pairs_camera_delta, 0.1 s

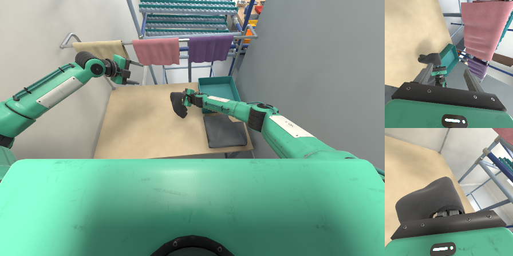R -97 -230 913, -72 -30 62, 23 -96 -19, 4. L -274 -274 650, 47 -20 86, 39 -83 -40, 80. Base. Head 0 62. Camera 901, 0 -47 -88

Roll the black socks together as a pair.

R: position x=+0 y=-2 z=-1 rotation rx=-6.6 ry=-3.4 rz=+6.3 grip=-4 | L: position x=+0 y=+0 z=+0 rotation rx=-0.1 ry=+0.0 rz=+0.0 | base forward=+0 left=+0 turn_left=+0.0 | head pan=-0.1 tilt=+0.0
